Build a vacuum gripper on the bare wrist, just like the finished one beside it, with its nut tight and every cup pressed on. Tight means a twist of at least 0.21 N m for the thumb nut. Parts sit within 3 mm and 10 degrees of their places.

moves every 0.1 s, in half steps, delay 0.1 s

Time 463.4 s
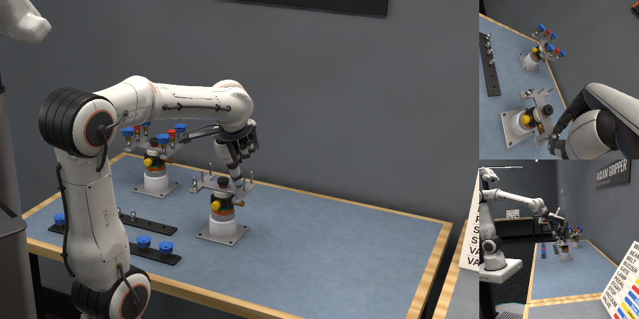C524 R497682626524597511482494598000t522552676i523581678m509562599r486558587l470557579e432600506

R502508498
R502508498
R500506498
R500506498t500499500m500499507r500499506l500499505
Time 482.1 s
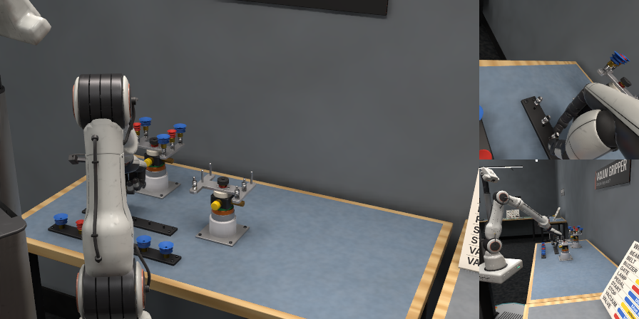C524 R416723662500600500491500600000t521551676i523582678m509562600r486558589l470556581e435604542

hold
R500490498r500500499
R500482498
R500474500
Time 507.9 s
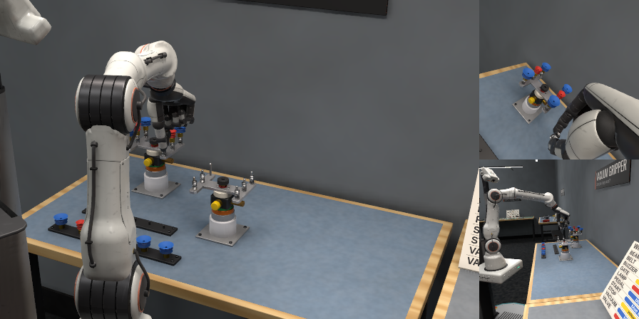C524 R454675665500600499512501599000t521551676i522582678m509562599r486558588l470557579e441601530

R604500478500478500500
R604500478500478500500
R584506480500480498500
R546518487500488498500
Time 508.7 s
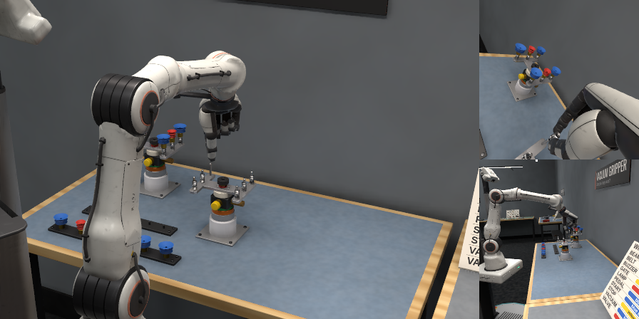C524 R480679660500600500491500600000t521551676i522582678m509562599r486558588l470557579e447602534

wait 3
R499498496
hold
R499498496
R499498496500498500500
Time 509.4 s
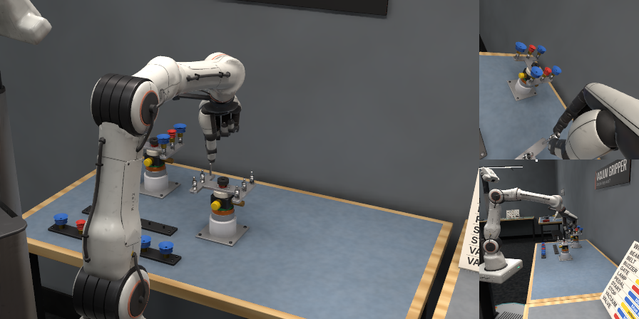C524 R480680660500600500491500600000t521551676i522582678m509562599r486558588l470557579e447602533

hold
hold
R502502498
R502504498
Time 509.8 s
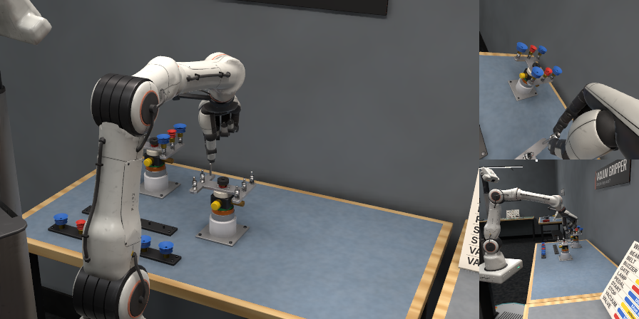C524 R480680660500600500490500600000t521551676i522582678m509562599r486558588l470557579e447602534

R502506498
R500504498
hold
hold
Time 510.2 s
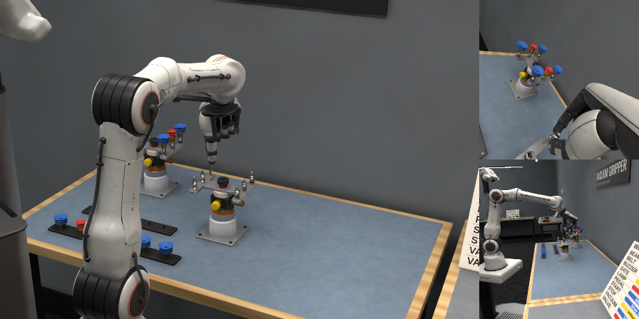C524 R480681660500600500490500600000t521551676i522582678m509562599r486558588l470557579e447602534

hold
R499500496
R499502496
R499504496
R500506498
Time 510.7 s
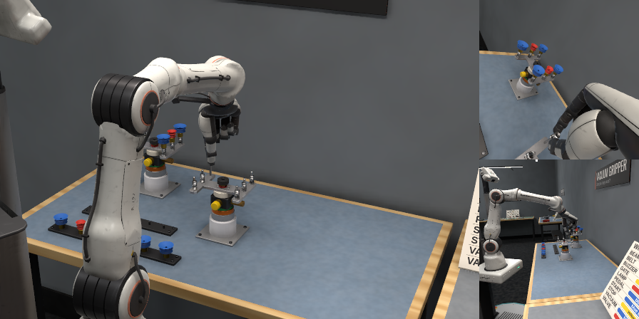C524 R480682660500600500490500600000t521551676i522582678m509562599r486558588l470557579e447602534

R500508498
R500510498
R499508496
R499504496
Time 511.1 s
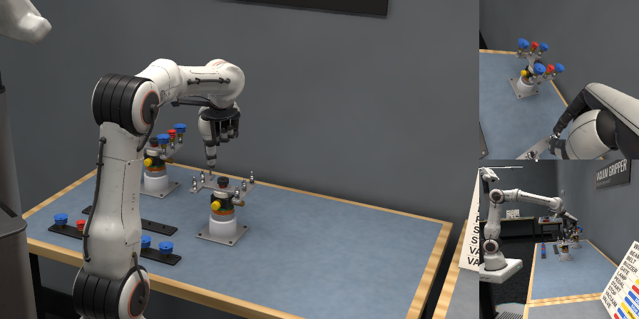C524 R480684660500600500490501600000t521552676i523582678m509562599r486558588l470557579e447602534

Rm500500499
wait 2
Rt500501500i500499500
Rt500499500i500499500
Ri500501500m500500501
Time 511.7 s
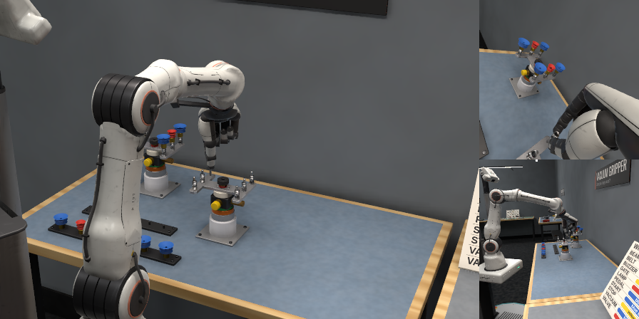C524 R480685660500600500490500600000t521553676i523582678m509562598r486558588l470557579e447602534

Rt500498500i500502500
Rt500498500i499503500
Rt500496500i499504500r500500501l500500501
Rt500492500i499507500m500500503r500499503l500499503
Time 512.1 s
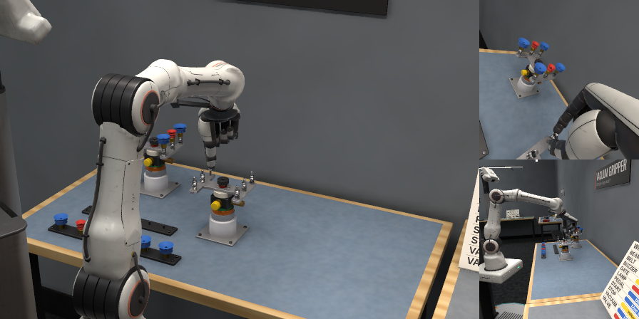C524 R480685660500600500490500600002t521550676i522585678m509562599r486558588l470557579e447602534

Rr500499504l500499504
Rm500500503r500499504l500499504
Rt501498500i500502500m500500503r500500503
Rm500500503
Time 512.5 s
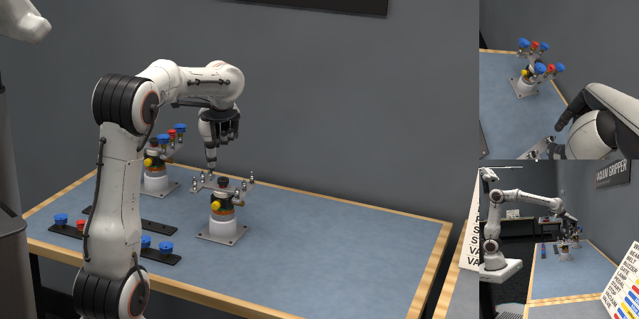C524 R480685660500600500490500600012t521543676i522590678m509562603r486557593l470555584e447602534

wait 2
Rm500500501
hold
R502494498
R502486498
R499474496
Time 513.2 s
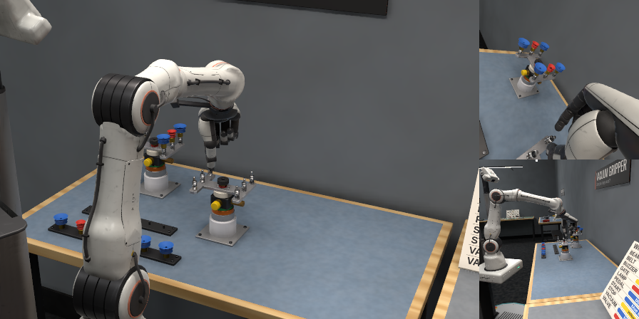C524 R480684660500600500490500600013t522542676i522591678m509562605r486557593l470555584e447602534

R497462494
R481460485500498500500t500498500i500501500
R454472470500492500500
R430488454500488500500t500497500i500502500
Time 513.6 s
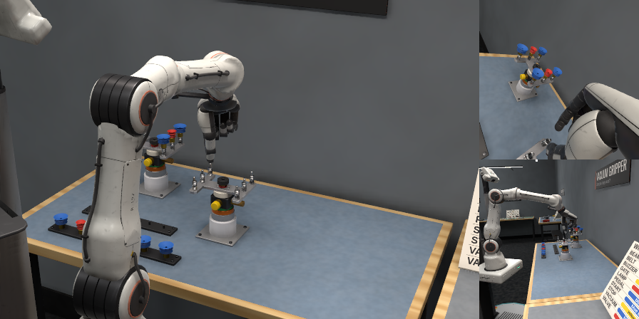C524 R477677658500600500489500599014t521541676i522592678m509562605r486557593l470555584e444601530

R416496443500486500500
R413500439500484502500t500497500i500503500
R413504439498484502500
R413506439498484502500t500497500i500503500
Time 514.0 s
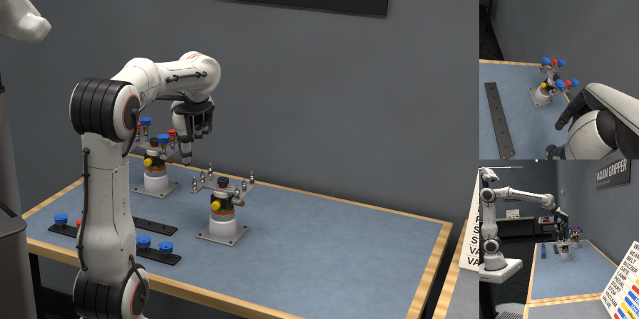C524 R461677648501600501480499598018t521539676i522594678m509562605r486557593l470555584e440600519

R415506439498484502500
R420512440498486500500t500498500i500503500
R420528444498488502500
R430550454498490502500
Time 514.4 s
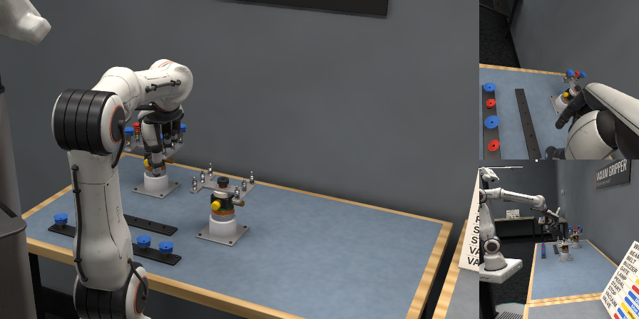C524 R440679634501600501468500595022t521536676i522597678m509562605r486557593l470555584e436601501

R449570467
R458584473
R462592472
R471582477
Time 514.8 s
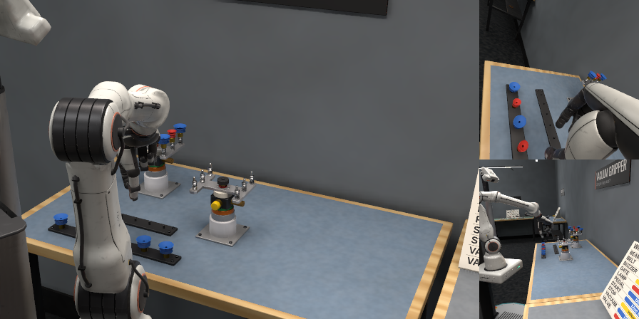C524 R429695627501600500465500594023t521535676i522598678m509562605r486557593l470555584e437601499

R483566485
R493552493
R497548496
R499542496
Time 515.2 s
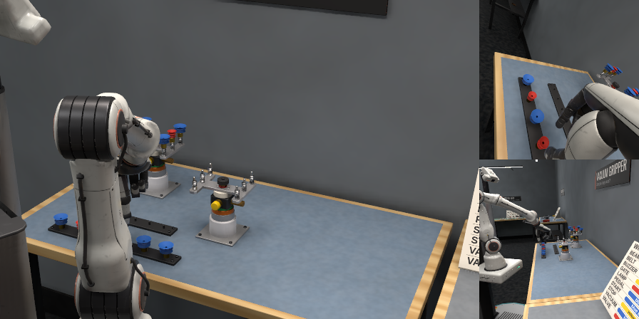C524 R425709624500600500465500594023t521535676i522598678m509562606r486557593l470555584e438601503

R502532498
R502518498
hold
R502500498
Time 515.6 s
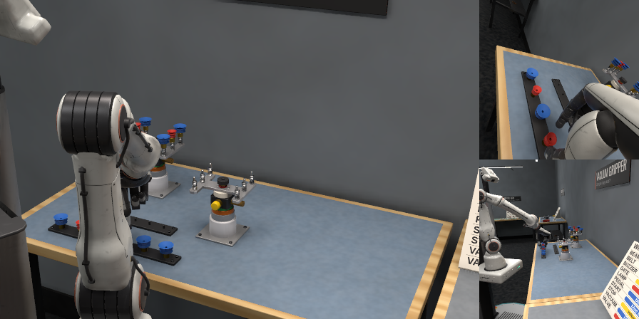C524 R425716624500600500465500594023t521535676i522598678m509562606r486557593l470555584e438600505

hold
hold
R500498500
hold
R502502498
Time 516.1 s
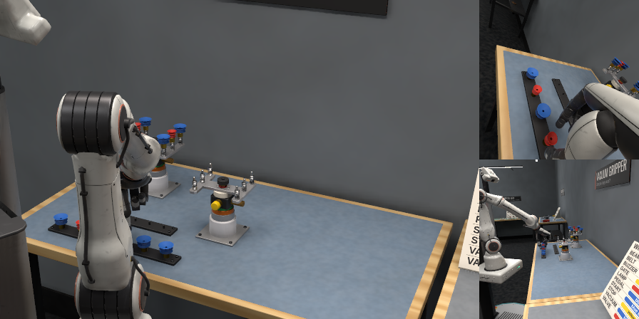C524 R425716624500600500465500594023t521535676i522598678m509562606r486557593l470555584e438600505

R501508496
R500512498
R500514498
R500518498
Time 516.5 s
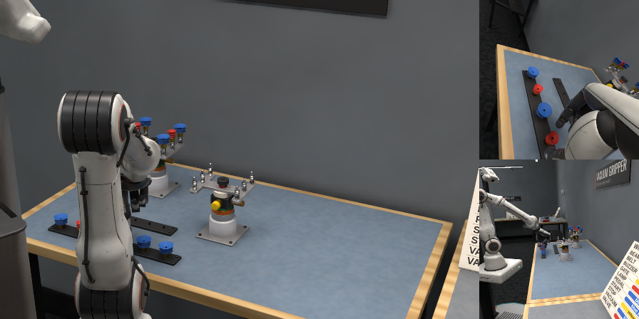C524 R425718624500600500465500594023t521535676i522598678m509562606r486557593l470555584e438600506

R500518500
R500514500
R502508498
hold
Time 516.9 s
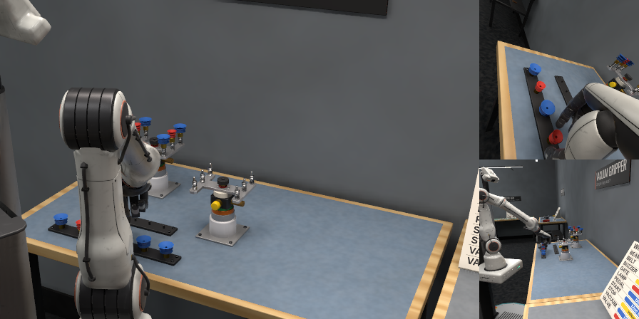C524 R424721624500600500465500594023t521535676i522598678m509562606r486557593l470555584e438600509

hold
hold
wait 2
R502500500
hold
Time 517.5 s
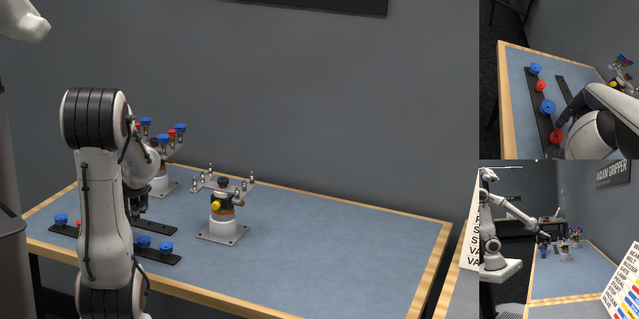C524 R425722624500600500465500594023t521535676i522598678m509562606r486557593l470555584e438600509

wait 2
Rt500505500i499496500
Rt500510500i500490500
Rt500511500i500489500
Rt500509500i501490500
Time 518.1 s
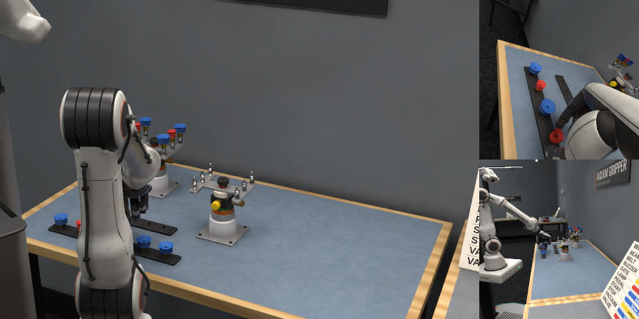C524 R425722624500600500465500594013t521542676i521592678m509562605r486557593l470555584e438600509

Rt500501499i500497499m500500499
Rt501505498i501494498m500500496r500500497l500501497
Rt501510497i502490497m500499495r500500496l501500496
Rm500500495r500500496l501501496
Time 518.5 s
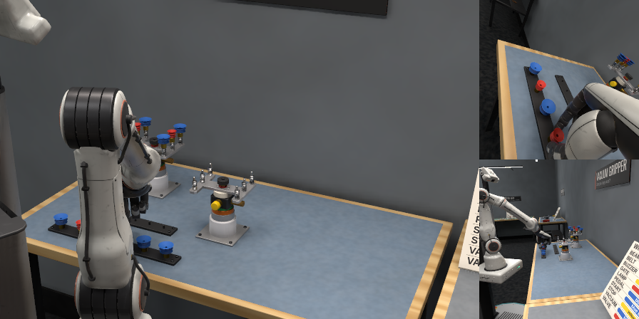C524 R425722624500600500465500594007t521546676i522586677m509562603r486557592l470556582e438600509

Rt501510498m500500495r500500496l501501496
Rt501510497i501490497m500500496r500500496
Rt501511497m500500496r500501496l500500497
Rm500500496r500501496l500500497
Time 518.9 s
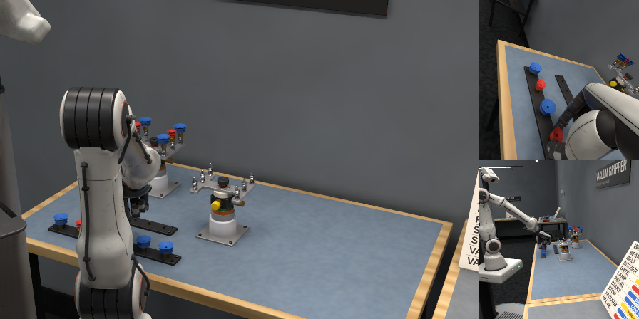C524 R425722624500600500465500594006t521547676i523586678m509562598r486557587l471557578e438600509

hold
Rm500500496r499501496l500501497
hold
Rm500501496r499501497l499501498
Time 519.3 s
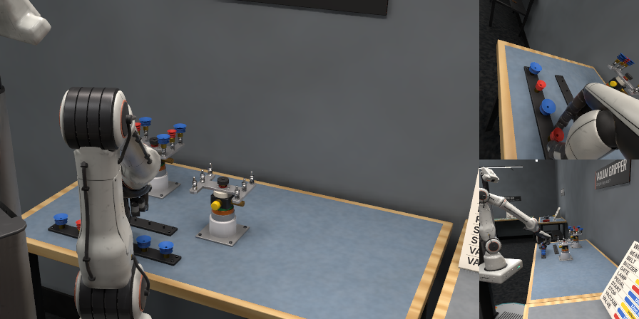C524 R425722624500600500465500594006t522547676i522586678m509562593r486559582l470558574e438600509

hold
R502496498m500502498r500502499l499501499
R502490498
R500482498
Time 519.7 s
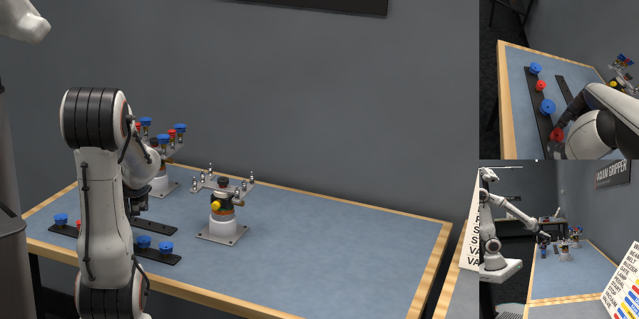C524 R425722624500600500465500594007t522547676i522586678m509564589r486560580l469559572e438600508

R500476498
R500474498
R504474497
R510462500
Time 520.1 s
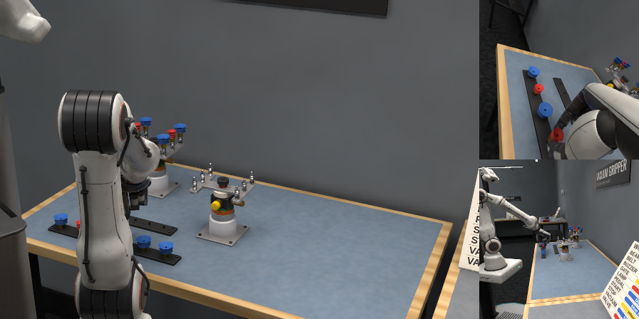C524 R424717624500600500465500594007t522547676i522586678m509564589r486561580l468559572e438600505

R521440502
R529420505
R536406507
R538402507
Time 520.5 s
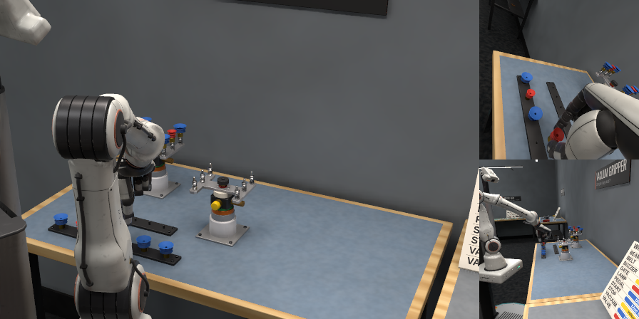C524 R429703624500600501465499594007t522547676i522586678m509564589r486561580l468559572e437601498

R542400504
R547404503
R556408506
R569426511
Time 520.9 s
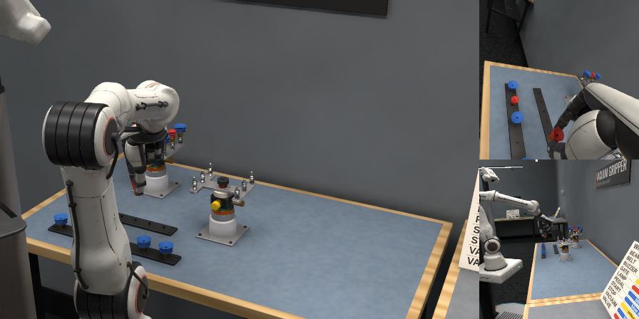C524 R439682626500600501465499594007t522547676i522586678m509564589r486561580l468559572e434602496

R585456517498500500500
R599480520500500500500
R607494519502500502500
R607500515
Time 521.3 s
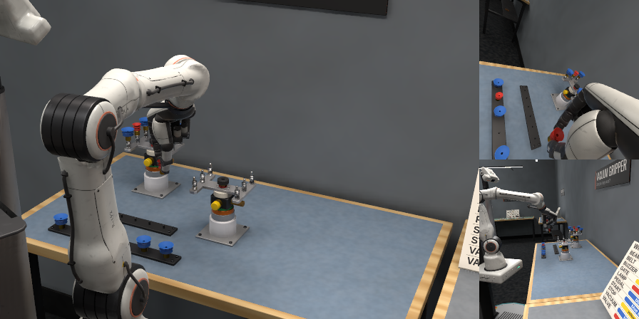C524 R457673629499600501465498594007t522547676i522586678m509564589r486561580l468559572e434600506

R605502515
R605502515502500500500
R609502516
R611502518502500500500
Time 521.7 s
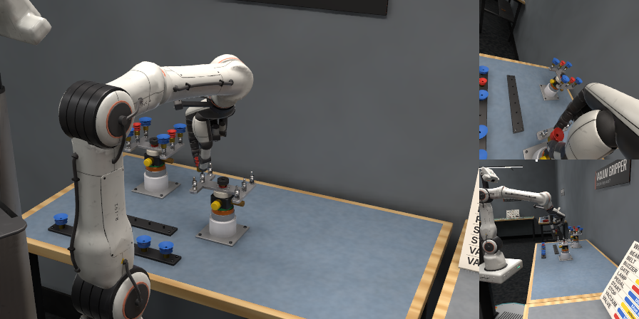C524 R480673633498600503465496594007t521547676i522586678m509564589r486561580l468559572e441600519

R610504520502502500500
R589508518502502500500
R550518509
R518522501502500498500
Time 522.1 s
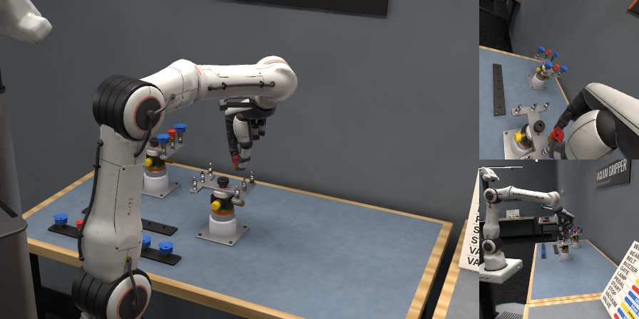C524 R501675637496600504465495594007t521547676i522586678m509564589r486561580l468559572e452602529

R506518497
R502510498
hold
hold
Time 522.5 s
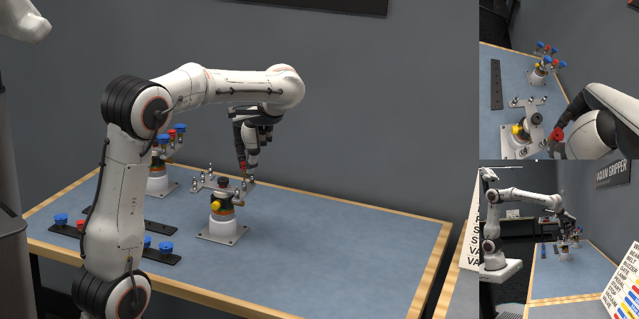C524 R503679637497600504465495594007t521547676i522586678m509564589r486561580l468559572e452602530

hold
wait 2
R497498496
hold
hold
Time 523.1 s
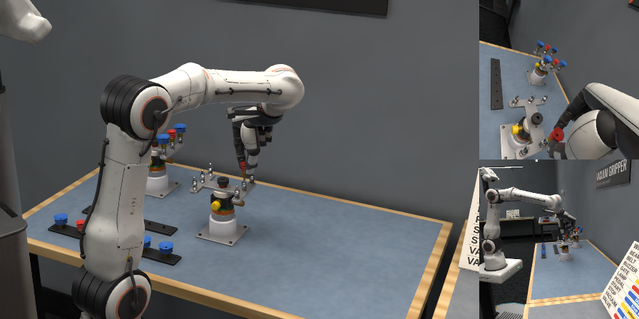C524 R503679637498600505465495594007t521547676i522586678m509564589r486561580l468559572e452602529

hold
R497500496
R497502496
R497502496
R499502496
R499502496
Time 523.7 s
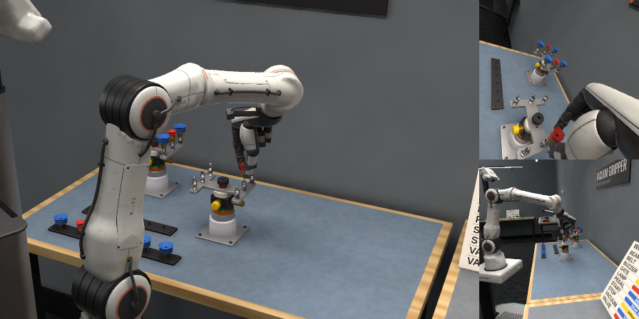C524 R502679637498600505465495594007t521547676i522586678m509564589r486561580l468559572e452602529

Rt502510498r500501499
hold
hold
hold
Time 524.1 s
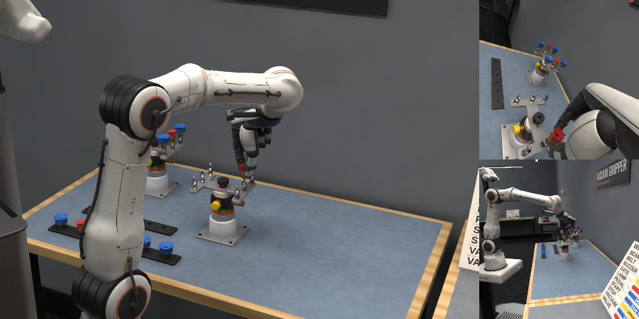C524 R502680637498600505465495594007t522547676i522586678m509564589r486561579l468559572e452602529

R499500496
R497504496
R498506498
R500506500
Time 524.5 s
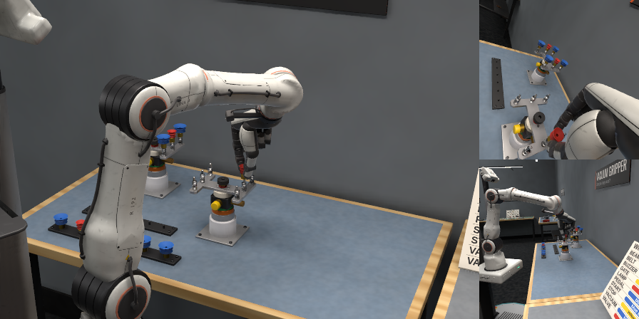C524 R502680637498600505465495594005t522548676i522584677m509564589r486561579l468559572e451602529

R500508498
R500508498
R498506498t501510497l501500500
R498504498
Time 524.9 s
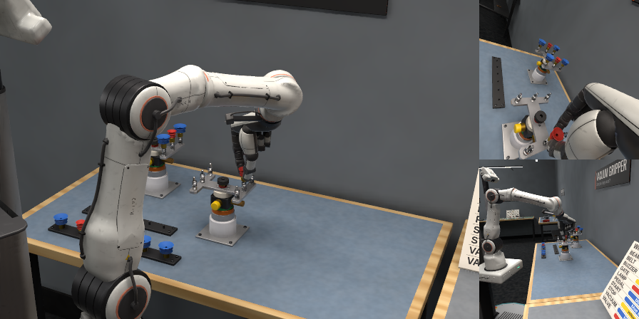C524 R502682637498600504465495594005t522548676i522584677m509564589r486561579l469559572e452602529

R498504498
hold
hold
hold
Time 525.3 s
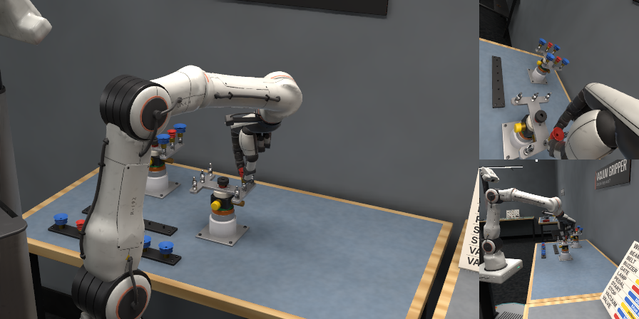C524 R502683637498600505465495594004t522549676i522584677m509564589r486561579l469559572e452602529

R500504498
R500506498
R500506498
R500506498
hold
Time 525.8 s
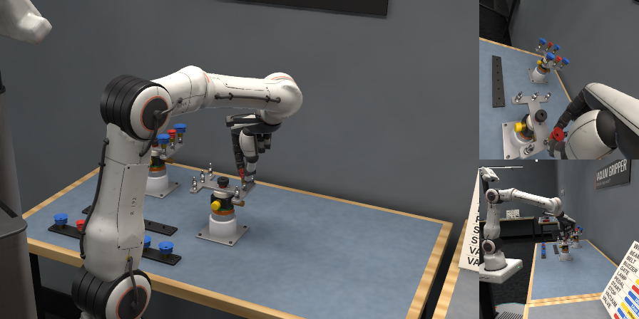C524 R502683637498600505465495594004t522549676i522584677m509564589r486561579l469559572e452602530

hold
R497506496
R497508496
hold
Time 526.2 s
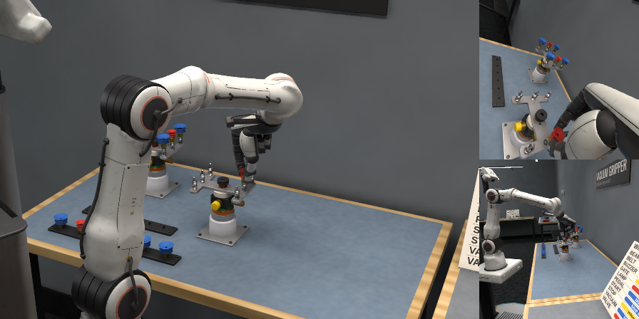C524 R502684637498600505465495594004t522549675i522585677m509564589r486561579l469559572e452602529

hold
hold
R497502496
R498500498
R498498498
hold
R498498498
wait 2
Rt501505499i501495499
Rt500501500i500499500
Rt500499500i500501500
Rt500499500i500502500
Rt501498500i500502500
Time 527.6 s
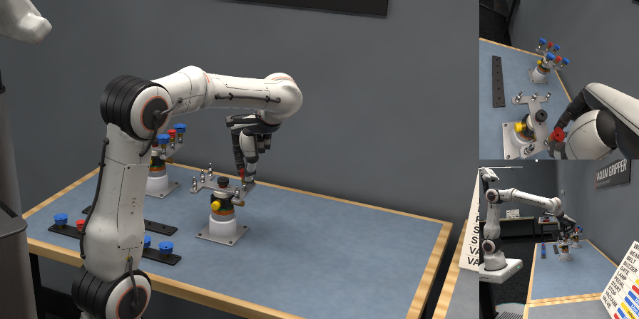C524 R502684637498600504465495594007t521547676i522586677m509564589r486561579l469559572e452602529

Rt501498500i500503500
Rt500490500i499508500m500498506r500498505l500498504
Ri499508500m500497510
Ri499506500m500497511r500497510l501497505
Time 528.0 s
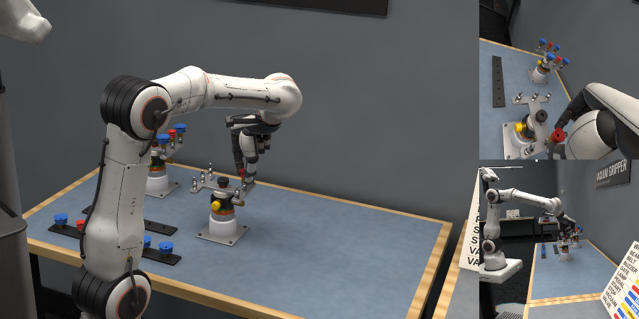C524 R502684637498600505465495594015t522541676i522592677m509563593r486560582l469558574e452602530

Ri500503500m499500509r500497509l500499507
Rt500499501m499500503r500499507l500499507
Rm500500503r500500504l500500506
Rm500500503
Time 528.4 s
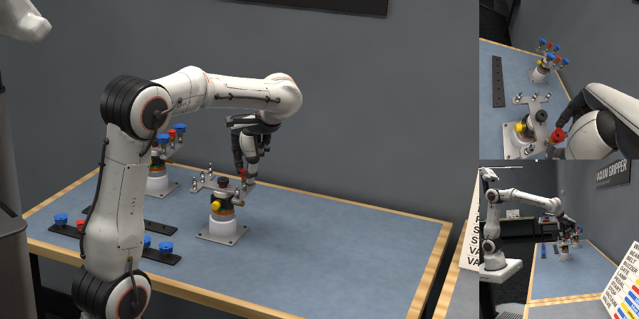C524 R502684637498600505465495594022t521536677i521597678m509561603r486558592l470556583e452602530

Rm500501503
hold
R500494498
R501486496
R501474496
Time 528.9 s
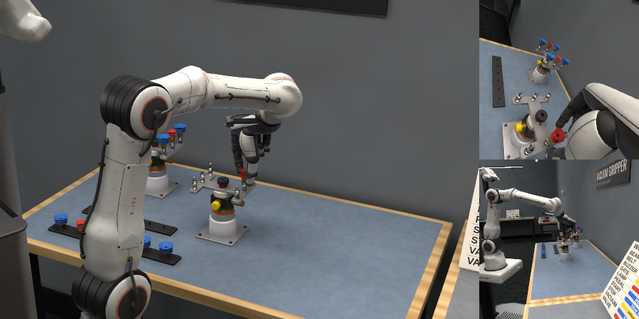C524 R502683637498600505465495594022t521536677i521597678m509562605r486558593l470556585e452602529

R502464498
R493458495t500499500i500501501
R476458490
R450466483t500498499i500502500
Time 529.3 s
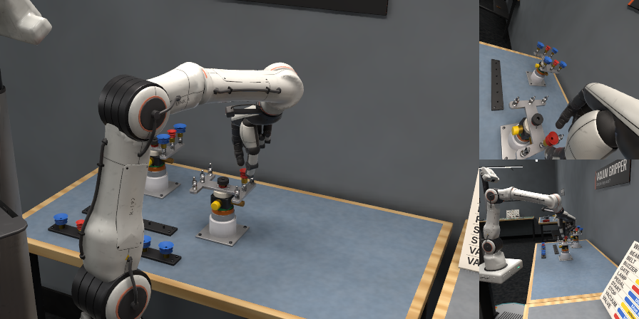C524 R502676636498600505465495594022t521536677i522597678m509562605r486558593l470556585e451602528

R422482474498498498500t500498500
R404496467496498499500t501497500i500502500
R400500464496498499500
R402500464t500497500i499503500
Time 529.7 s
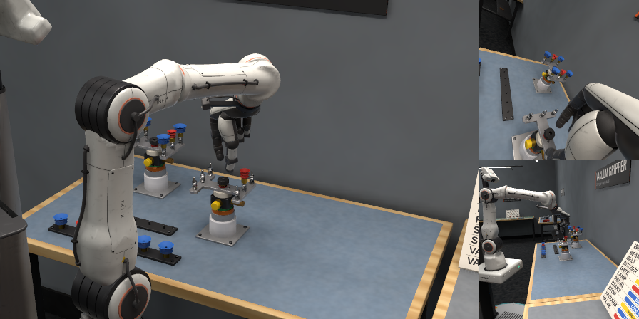C524 R484672631499600503464497593027t521533677i522600678m509562606r486558593l470556585e439600515

R404502467498496500500i500502500
R407504469496496501500t500497500i500503500
R407508473496498501500
R416524473498498500500i500502500
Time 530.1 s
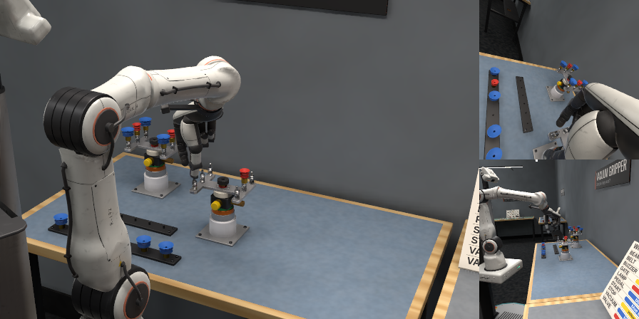C524 R463673624500600501463499593031t521530677i522603678m509562606r486558593l470556585e432601502

R425548471
R438570475
R448582481
R459588487
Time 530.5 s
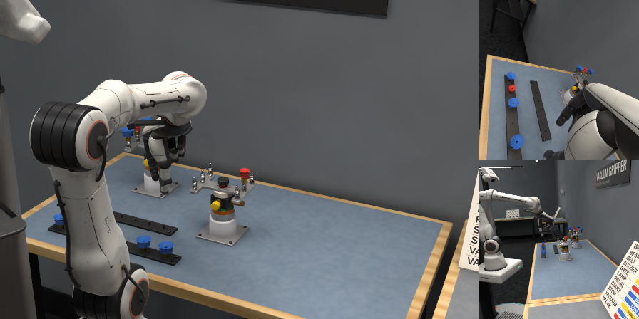C524 R449683619501600500462500593032t521529677i522604678m509562606r486558593l470556585e431602495

R461594489
R470586491
R487564494
R495550497
